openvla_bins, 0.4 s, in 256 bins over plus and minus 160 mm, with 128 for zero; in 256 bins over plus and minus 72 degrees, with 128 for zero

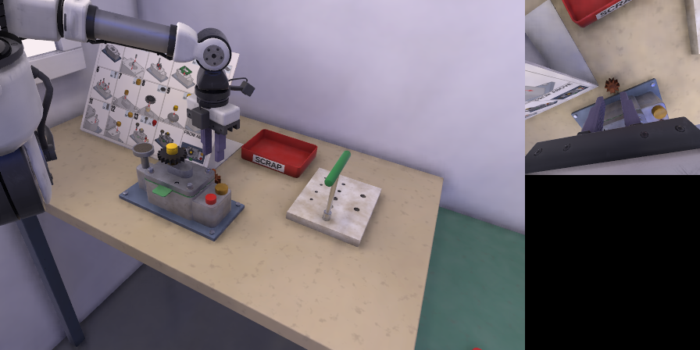R -109 -50 787, -7 81 58, 77 42 -49, 28. Base. Camera 517, 7 -81 -58

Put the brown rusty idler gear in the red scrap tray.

126 154 146 128 128 128 65 128 128 128
